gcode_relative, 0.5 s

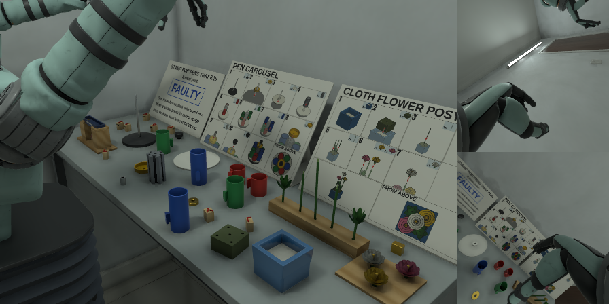R 452 -66 432, 0 0 -100, 100 0 0, 81, tips 13 -10 103, 18 89 104, 3 89 105. L 553 317 496, 90 -33 -29, -6 56 -83, 24, tips 13 -14 105, 13 -65 106, 5 -37 63. Base. Camera -44 -880 530, 56 73 -39, 79 -61 -1

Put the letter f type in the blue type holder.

T2 G91 G1 X-43.1 Y-56.4 Z-91.7 A18.5 B4.7 C-22.0 S23.8
